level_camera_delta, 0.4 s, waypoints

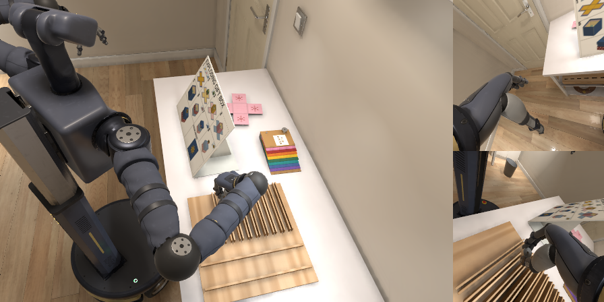R 45 904 527, 0 100 0, -64 0 77, 15, tips 16 29 124, 23 56 125, 6 62 126, -10 42 56, -22 41 51. L -501 719 1096, 0 100 0, -66 0 -75, 96, tips 15 12 123, 21 -106 124, 4 -106 125, -13 -107 122, -28 -104 102. Base. Camera 1002, 5 78 63, 100 -6 0

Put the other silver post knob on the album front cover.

R551492570500502499485t499512497i500498499m500491496r499501500l500500500 L500500500 B500500500
